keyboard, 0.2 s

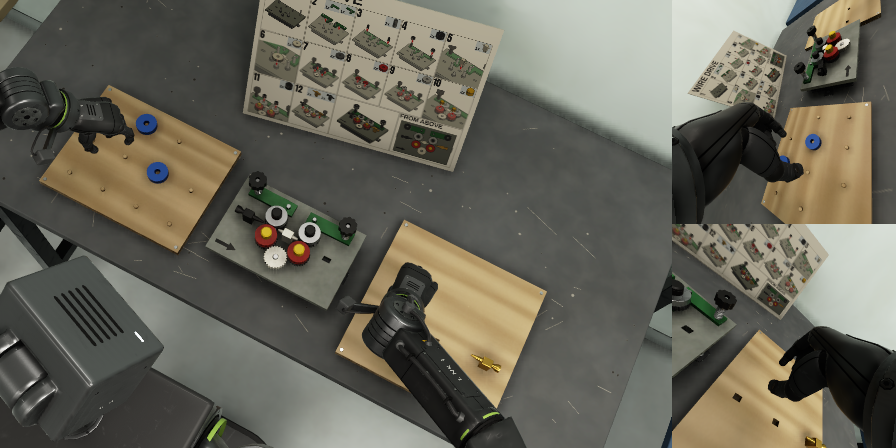R 206 1275 375, 4 100 7, 46 -8 88, 13, tips 13 21 104, 13 58 105, 5 36 62, -8 34 55, -18 33 50. L -279 1249 610, 0 100 0, -95 0 -31, 28, tips 12 -12 104, 12 -67 105, 5 -37 62, -8 -34 55, -18 -33 50. Base. Camera 1396, 7 93 36, 100 -8 0

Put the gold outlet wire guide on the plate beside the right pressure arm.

R> d38 f3 s22
